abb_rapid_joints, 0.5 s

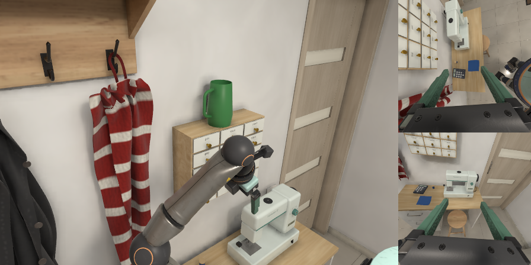R joints 80 105 -47 128 -59 50 -10, 394 -295 1246, 74 52 -43, 59 -81 4, 80. L joints 148 47 -85 89 -64 112 6, 367 236 1387, 47 -12 -87, -65 -72 -26, 80. Torso joints 370. Camera -251 285 1846, 91 11 -40, 13 -99 2
T_ROB_R: MoveAbsJ [80.0,105.1,-47.3,127.6,-58.7,49.8,-10.1], vmax, fine, tool0;
T_ROB_R: g_MoveTo 80.0;
T_ROB_L: MoveAbsJ [148.1,47.4,-84.7,88.7,-63.7,111.7,5.6], vmax, fine, tool0;
T_ROB_L: g_MoveTo 80.0;
Set_torso [370.4];

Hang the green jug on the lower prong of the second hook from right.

T_ROB_R: MoveAbsJ [80.2,105.8,-48.7,128.2,-58.6,48.6,-10.9], vmax, fine, tool0;
T_ROB_L: MoveAbsJ [147.8,48.2,-84.7,90.2,-63.7,111.1,6.1], vmax, fine, tool0;
Set_torso [423.4];
